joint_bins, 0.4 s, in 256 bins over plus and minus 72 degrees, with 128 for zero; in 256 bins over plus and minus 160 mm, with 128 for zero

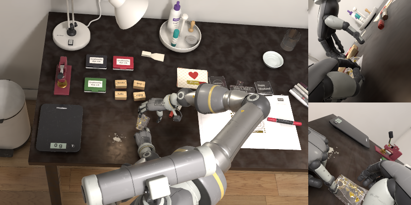R joints 35 93 -46 103 -42 21 118, 528 -411 802, 7 15 -99, 85 51 14, 61, tips 13 2 104, 18 76 105, 3 76 105, -10 77 102, -23 75 91. L joints 59 -17 -88 75 -18 -60 55, 491 -335 751, 40 -13 -91, -63 68 -37, 0, tips 27 -65 80, 25 -92 102, 5 -33 54, -8 -32 50, -18 -32 46. Torso joints 169. Camera -20 426 2360, 31 -48 -82, -72 -68 12

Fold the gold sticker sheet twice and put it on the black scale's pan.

128 128 128 128 128 128 128 195 128 128 128 128 128 128 128 128 128 128 128 128 128 128 128 128 128 128 127 128 128 128 0 128 128 128 128 128 128 128 128 128 128 128 128 128 128 128 128
